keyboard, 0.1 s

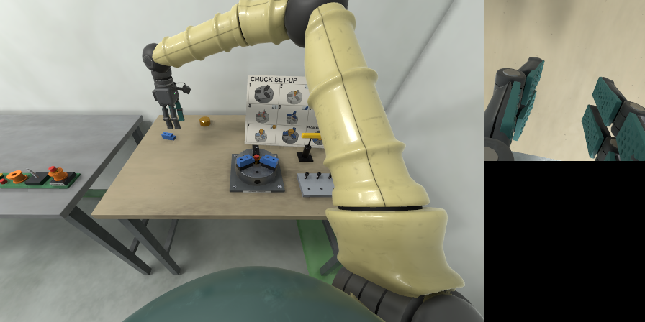R -277 387 645, 0 100 -1, -2 -1 -100, 50. Base. Head -21 44. Camera 523, 0 69 72, 100 0 0

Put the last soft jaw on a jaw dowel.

> a19 f4 w12 e3
